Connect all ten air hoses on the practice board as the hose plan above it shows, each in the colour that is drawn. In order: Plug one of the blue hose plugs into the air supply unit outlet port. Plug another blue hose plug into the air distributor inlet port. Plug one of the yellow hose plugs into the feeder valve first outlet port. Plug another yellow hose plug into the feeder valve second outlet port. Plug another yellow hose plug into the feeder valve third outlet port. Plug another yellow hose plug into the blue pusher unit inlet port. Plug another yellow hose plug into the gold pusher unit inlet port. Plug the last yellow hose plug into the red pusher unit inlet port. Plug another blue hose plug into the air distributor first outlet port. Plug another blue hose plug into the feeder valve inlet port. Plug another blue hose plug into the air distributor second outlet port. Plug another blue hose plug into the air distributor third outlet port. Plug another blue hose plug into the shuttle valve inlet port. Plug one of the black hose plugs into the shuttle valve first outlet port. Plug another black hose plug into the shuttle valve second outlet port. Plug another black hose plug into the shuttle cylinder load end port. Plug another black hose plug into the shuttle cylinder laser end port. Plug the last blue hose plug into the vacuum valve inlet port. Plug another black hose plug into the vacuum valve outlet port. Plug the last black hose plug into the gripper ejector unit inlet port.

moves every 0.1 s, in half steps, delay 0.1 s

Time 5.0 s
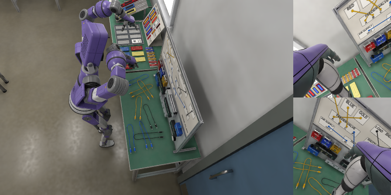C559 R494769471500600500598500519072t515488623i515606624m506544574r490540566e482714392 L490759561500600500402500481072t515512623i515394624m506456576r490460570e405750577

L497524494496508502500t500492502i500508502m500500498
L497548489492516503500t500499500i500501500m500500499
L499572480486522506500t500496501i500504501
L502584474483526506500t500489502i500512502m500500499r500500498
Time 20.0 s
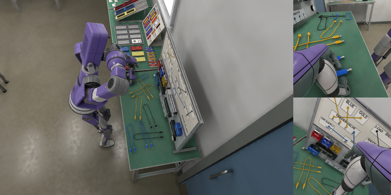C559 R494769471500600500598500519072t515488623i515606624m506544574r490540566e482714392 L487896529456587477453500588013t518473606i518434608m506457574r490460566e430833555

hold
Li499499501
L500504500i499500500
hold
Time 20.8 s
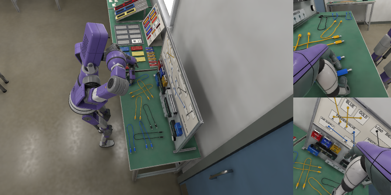C559 R494769471500600500598500519072t515488623i515606624m506544574r490540566e482714392 L487896529456587477453500588008t518470607i518437608m507457574r490460566e430833555

Li500505500
Li500505500
Lt499498500i500505500
Lt499497500i500505500
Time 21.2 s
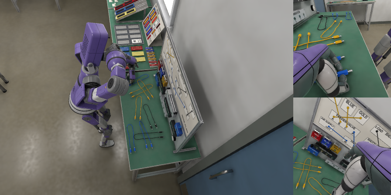C559 R494769471500600500598500519072t515488623i515606624m506544574r490540566e482714392 L487896529456587477453500588003t518468607i518442608m507457574r490460566e430833555

Lt499500500i500501500
Lt500498498i501502498m500500499r500500499
L500496500t500497497i501503497m500500497r500500497
L500488500t500497498
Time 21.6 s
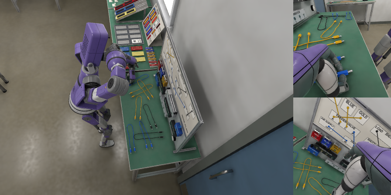C559 R494769471500600500598500519072t515488623i515606624m506544574r490540566e482714392 L487896529456587477453500588002t518467606i519443608m507457574r490460565e430833555

L500484500t500498500i500503500m500500497r500500497
L500482500t500499500m500500497r500500497
L500480500i500502499m500500497r500499498
L500482500
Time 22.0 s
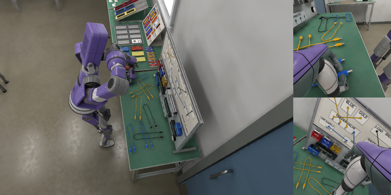C559 R494769471500600500598500519072t515488623i515606624m506544574r490540566e482714392 L487892529457587477453500588001t518466606i519444608m507457569r490459561e429832557

L500486500
hold
hold
hold
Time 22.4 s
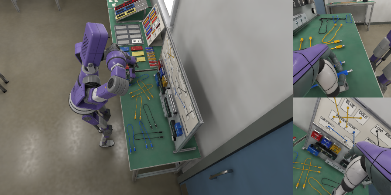C559 R494769471500600500598500519072t515488623i515606624m506544574r490540566e482714392 L487890529456587477453500588001t518466606i519444608m507457568r490459560e429831558

Lt500497499i500503499m500499499r500500499
Lt500497498m500499498r500500498
Lt500496498i501505498m500500497r500499498
Lm500500497r500499498
hold
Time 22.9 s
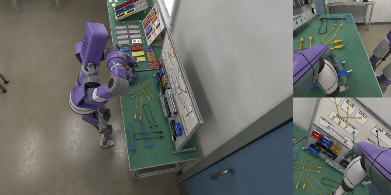C559 R494769471500600500598500519072t515488623i515606624m506544574r490540566e482714392 L487890529456587477453500588001t518466606i519444608m507456566r490458558e429832557

Lr500500499
hold
hold
Lt501493497i502508496
Lt501490495i502511494
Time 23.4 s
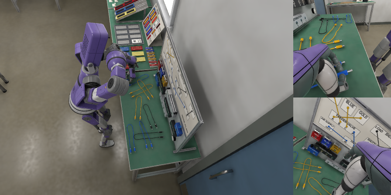C559 R494769471500600500598500519072t515488623i515606624m506544574r490540566e482714392 L487890529456587477453500588001t518466606i519444608m507456564r490458557e429832557

Lt501489495m500499499r500499499
hold
hold
Lt501489494i502511493m500500499
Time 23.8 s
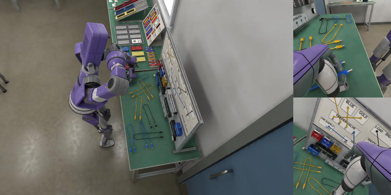C559 R494769471500600500598500519072t515488623i515606624m506544574r490540566e482714392 L487890529456587477453500588001t518466607i519445608m507455564r490457556e429832557

hold
hold
hold
hold
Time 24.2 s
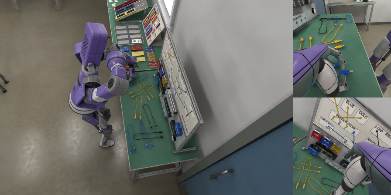C559 R494769471500600500598500519072t515488623i515606624m506544574r490540566e482714392 L487890529456587477453500588000t517466607i525446608m507455563r490457556e429832557

hold
L506490500501494499500t503488494i496511493r500500499
L513476498503486497500
L520464496504476496500
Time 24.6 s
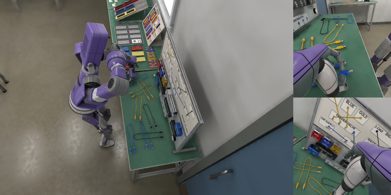C559 R494769471500600500598500519072t515488623i515606624m506544574r490540566e482714392 L488887529458588476449499586001t518466607i521445608m507455563r490457556e427831558

L524456495504470493500
L527454495503466494500t503488493i501510493
L528460493504466496500
L525476493504466498500
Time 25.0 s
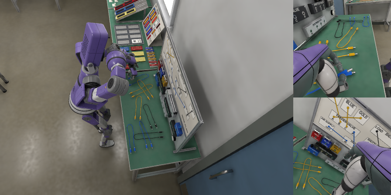C559 R494769471500600500598500519072t515488623i515606624m506544574r490540566e482714392 L494878527469590470429499571001t519466607i519445608m507455563r490457555e422829561

L521490495504466501500t502488494i502510494
L518494495503466503500
L518496495502466504500
L518496495503466506500
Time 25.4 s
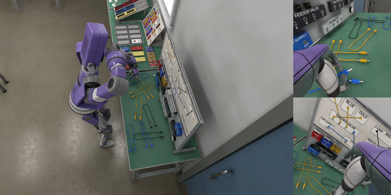C559 R494769471500600500598500519072t515488623i515606624m506544574r490540566e482714392 L499876526475590465414496550001t519466607i519445608m507455563r490457555e418829561

L517498494504468504500
L517498494504466504500
L517498494504466504500
L518496492504466504500
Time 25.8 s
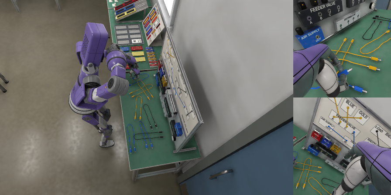C559 R494769471500600500598500519072t515488623i515606624m506544574r490540566e482714392 L503876525481591462404491526001t519466607i519445608m507455563r490457555e416830560

L520496494503466503500
L520494494502466504500t502487493i502511493
L518494492503466506500t502488494i502510494
L520494494506466505500t502487493i502511493
